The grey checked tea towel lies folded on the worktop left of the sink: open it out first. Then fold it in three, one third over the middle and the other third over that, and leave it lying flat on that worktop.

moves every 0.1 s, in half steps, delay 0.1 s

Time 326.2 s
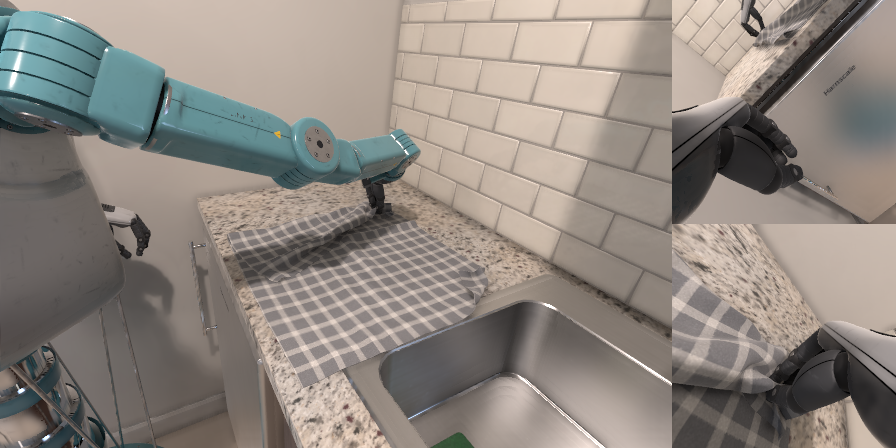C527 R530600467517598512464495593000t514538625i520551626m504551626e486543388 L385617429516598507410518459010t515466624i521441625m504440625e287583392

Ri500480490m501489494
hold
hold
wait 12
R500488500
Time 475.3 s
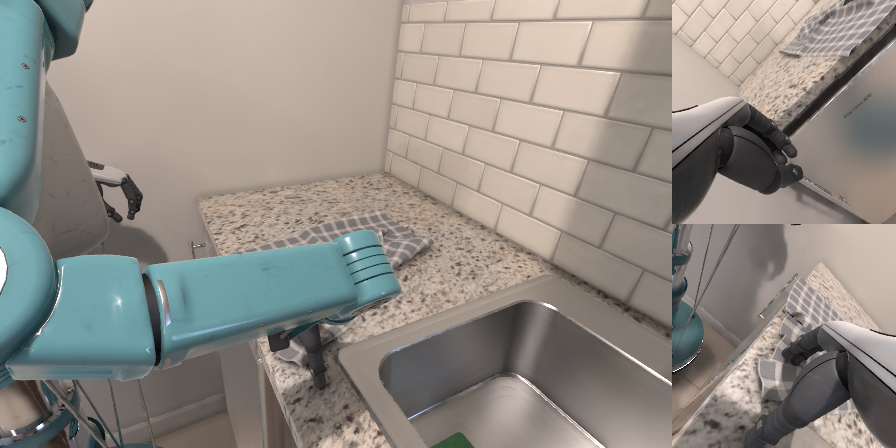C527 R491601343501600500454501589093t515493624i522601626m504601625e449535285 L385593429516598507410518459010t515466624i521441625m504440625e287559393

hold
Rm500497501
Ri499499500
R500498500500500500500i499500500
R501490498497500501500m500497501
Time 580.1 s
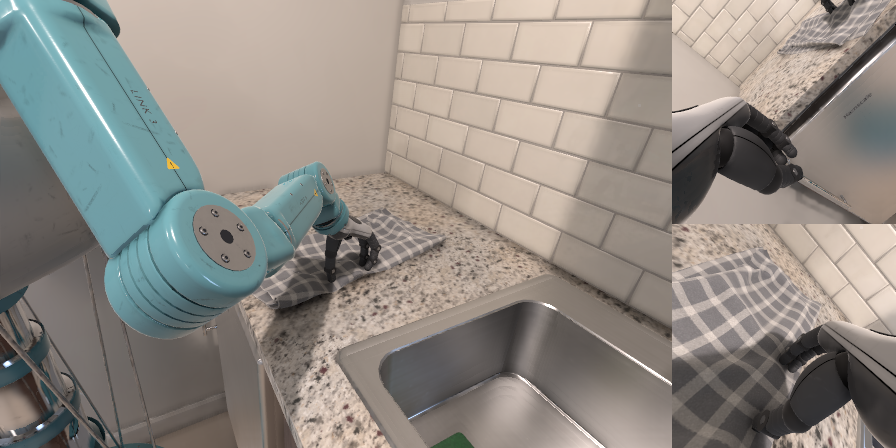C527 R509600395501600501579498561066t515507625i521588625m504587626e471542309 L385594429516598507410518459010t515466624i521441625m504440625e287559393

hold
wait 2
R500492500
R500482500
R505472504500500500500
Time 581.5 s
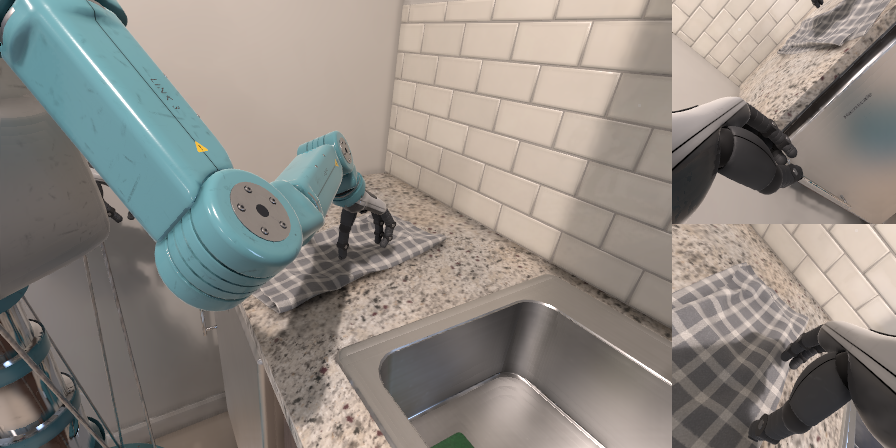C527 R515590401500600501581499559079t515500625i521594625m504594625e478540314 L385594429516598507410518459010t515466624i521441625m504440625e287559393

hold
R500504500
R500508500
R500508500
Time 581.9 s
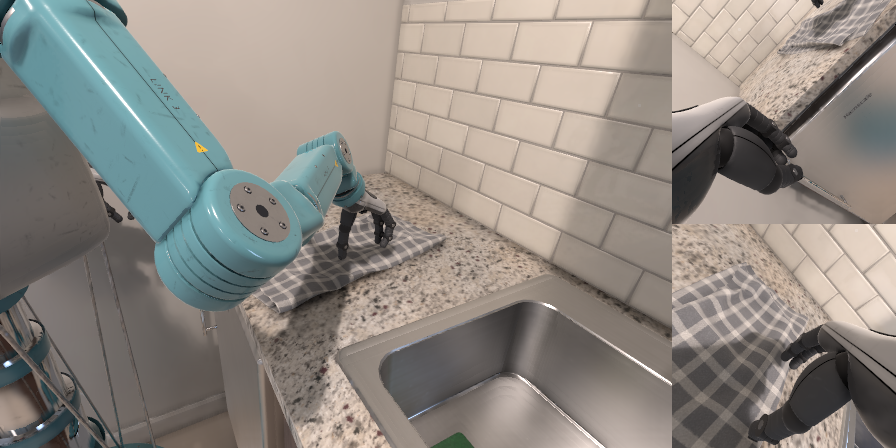C527 R515591401500600501581499559080t515500625i521594625m504594625e478540314 L385594429516598507410518459010t515466624i521441625m504440625e287559393

R500508500
R500508500
R500508500
hold
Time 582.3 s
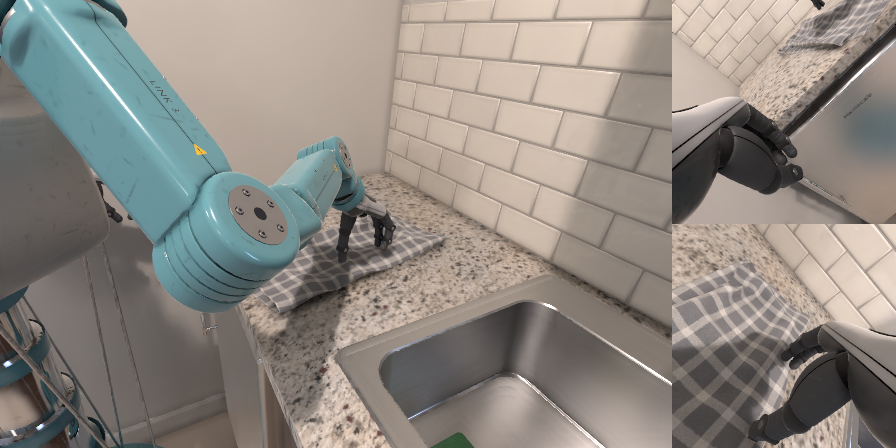C527 R515592401500600501581499559080t515500625i521594625m504594625e477541315 L385594429516598507410518459010t515466624i521441625m504440625e287559393

hold
hold
hold
R500504500
R500506500
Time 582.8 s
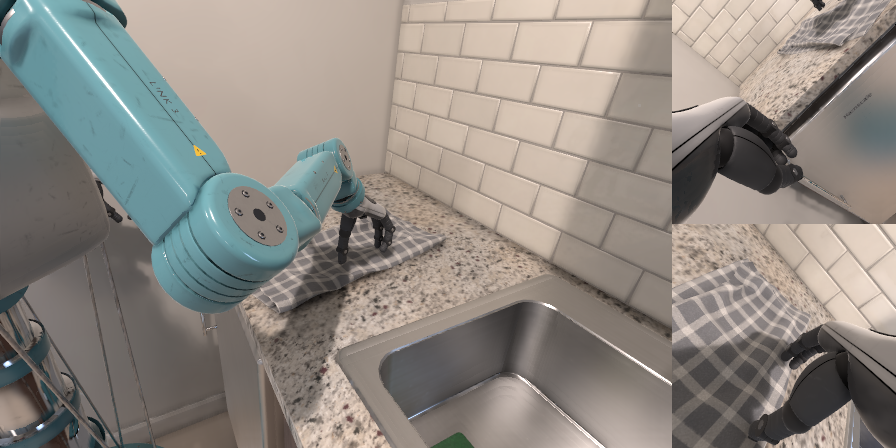C527 R515593401500600501581499559080t515500625i521594625m504594625e477541315 L385594429516598507410518459010t515466624i521441625m504440625e287559393

R500508500
R500508500
R500508500
R500506500
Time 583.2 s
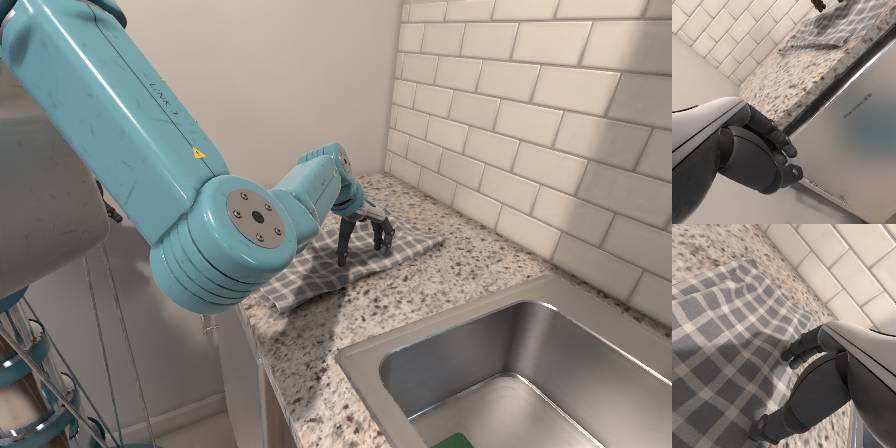C527 R515595401500600501581499559080t515500625i521594625m504594625e477541315 L385594429516598507410518459010t515466624i521441625m504440625e287559393

hold
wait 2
R500502500
R500504500
R500506500
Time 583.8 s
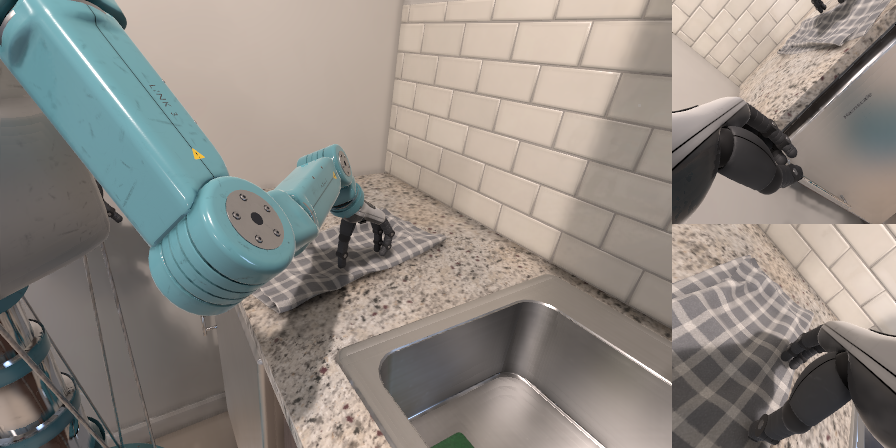C527 R515595401500600501581499559080t515500625i521594625m504594625e476542315 L385594429516598507410518459010t515466624i521441625m504440625e287559393

R500508500
R500508500
R500506500
R500504500
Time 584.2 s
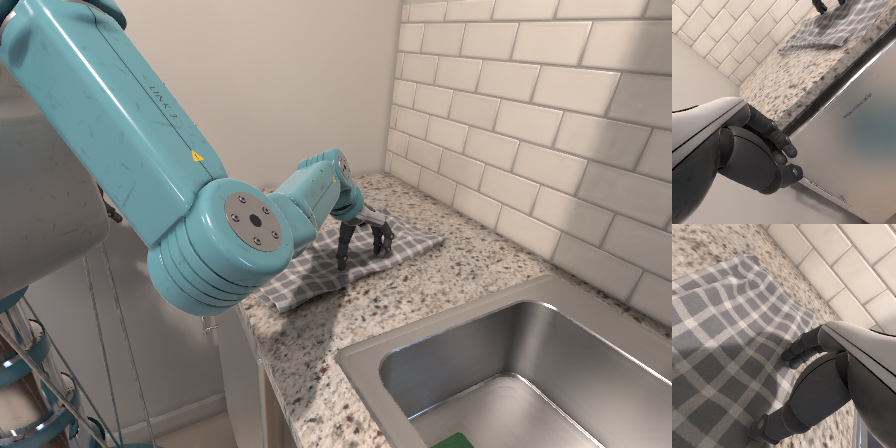C527 R515597401500600501581499559080t515500625i521594625m504594625e476542315 L385594429516598507410518459010t515466624i521441625m504440625e287559393

hold
hold
hold
R500502500
R500506500
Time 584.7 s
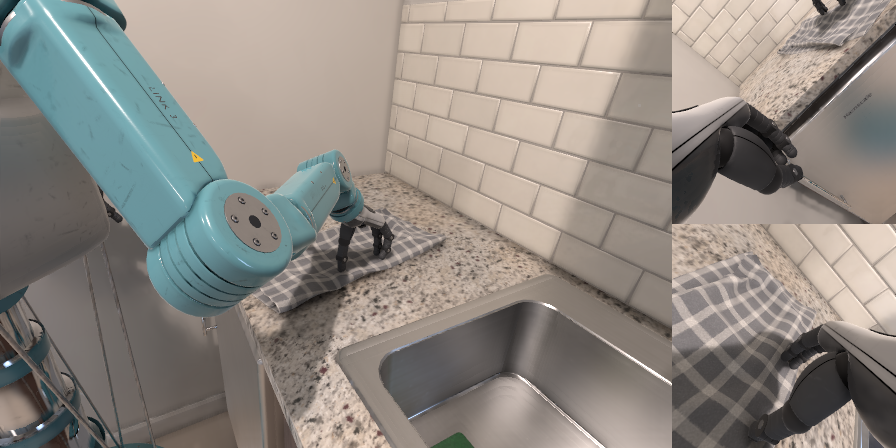C527 R515597401500600501581499559080t515500625i521594625m504594625e476543315 L385594429516598507410518459010t515466624i521441625m504440625e287559393

R500508500
R500508500
R500506500
R500504500
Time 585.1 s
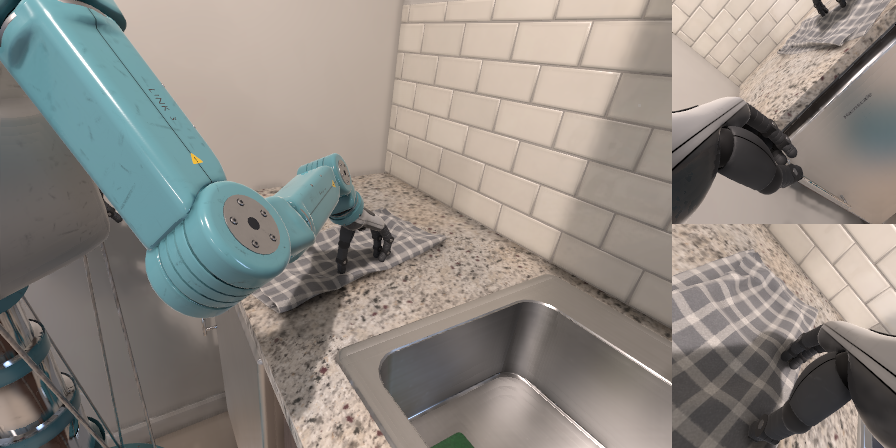C527 R515599401500600501581499559080t515500625i521595625m504594625e475543315 L385594429516598507410518459010t515466624i521441625m504440625e287559393

hold
R500502500
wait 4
R500502500
R500506500
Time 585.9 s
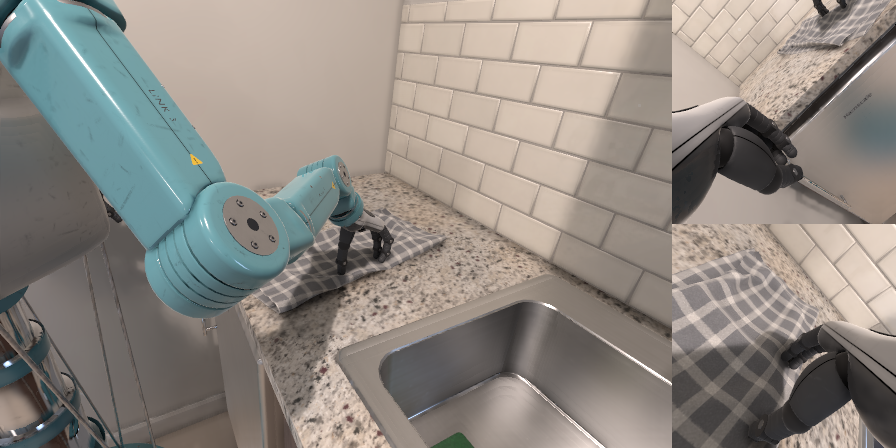C527 R515599401500600501581499559080t515500625i521595625m504594625e475543316 L385594429516598507410518459010t515466624i521441625m504440625e287559393

R500508500
R500508500
hold
R500504500i500499500
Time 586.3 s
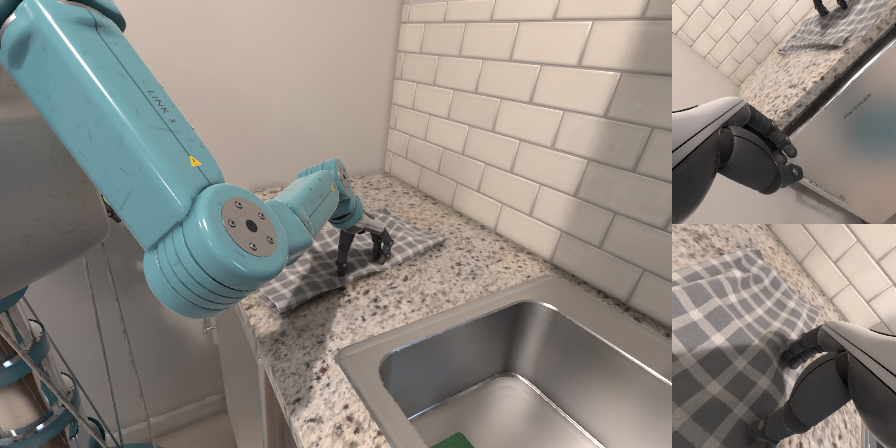C527 R515601401500600501581499559080t515499625i521594625m504594625e475544316 L385594429516598507410518459010t515466624i521441625m504440625e287559393

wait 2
R510502508t501500500i500499500m500499500
R520500515t500505500i500493500m500494500
R529498520t500511500i500488500m500488500
R533496522500502500500t500511500i500488500m500488500
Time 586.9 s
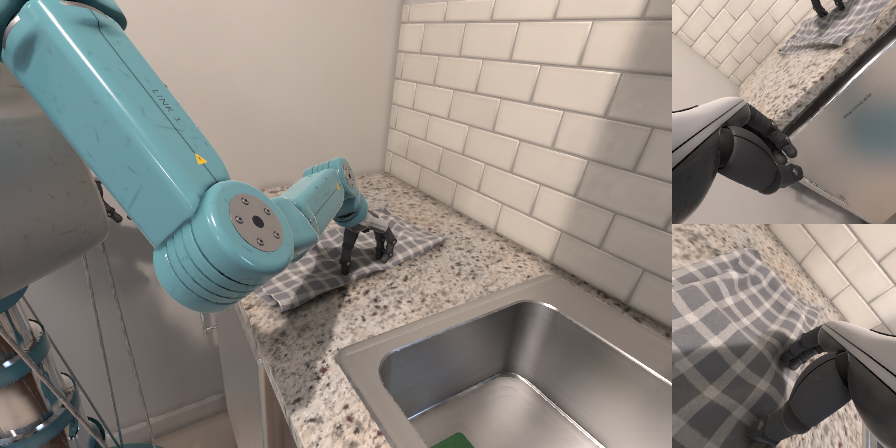C527 R518601403500600501581499559074t515501625i521590625m504590625e476544318 L385594429516598507410518459010t515466624i521441625m504440625e287559393

R537494523t500511500i500495500m500495500
R536492525t500499500
R534492524t501510499i500492499m500495499
R532492523t501521497i500484498m500490498
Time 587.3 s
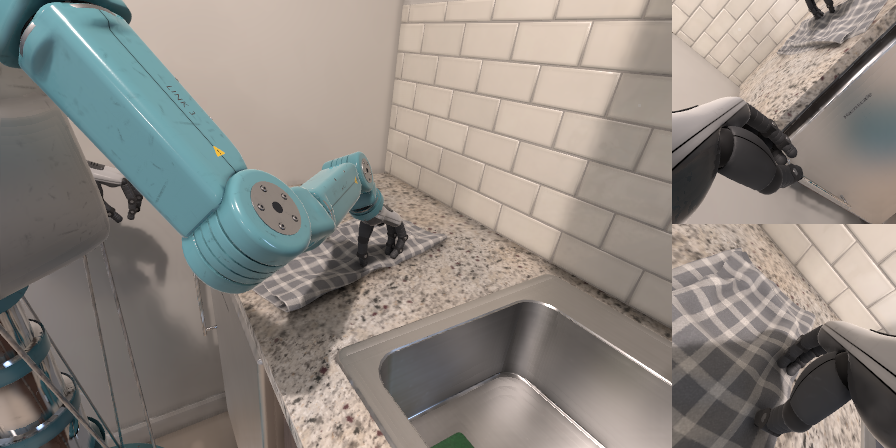C527 R524600407500600501581500559056t515511625i521581625m504582626e479543324 L385594429516598507410518459010t515466624i521441625m504440625e287559393

R532494523500502500500t502529495i500480497m500488498
R534494524t501520496m500490499
R535492522t500506499i500493499m500492500
R533492522t498484504i500512503m500504502
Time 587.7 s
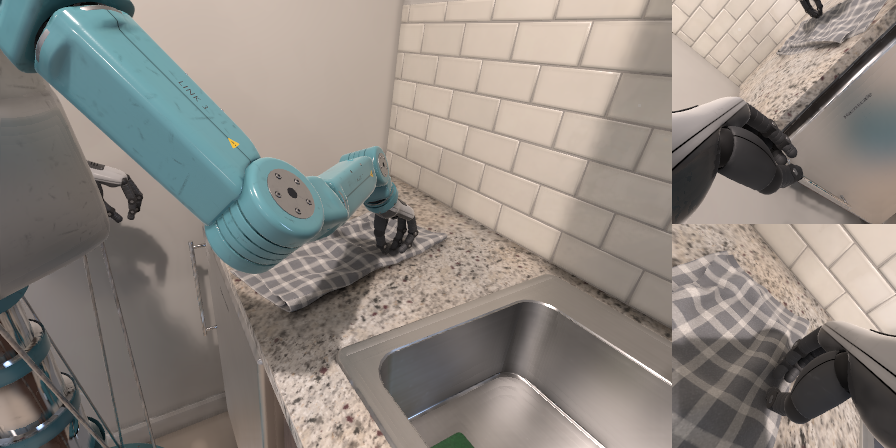C527 R532598413500600500582500558014t517536620i521561622m504569624e482542331 L385594429516598507410518459010t515466624i521441625m504440625e287559393

R534492524501502498500t499478504i500519503m500512502
R527494520
Rt500491500
R504500501
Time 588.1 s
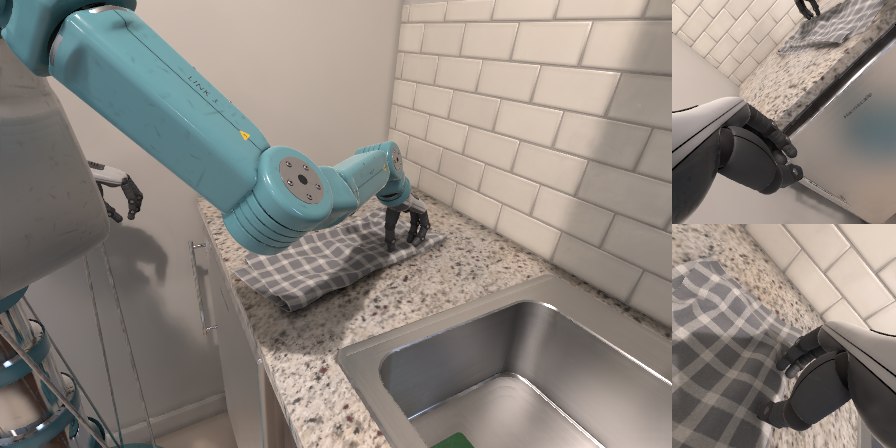C527 R538597417500600500582499557047t515516625i521578625m504578626e484541338 L385594429516598507410518459010t515466624i521441625m504440625e287559393

hold
R500500500
hold
R500492500
R498478499
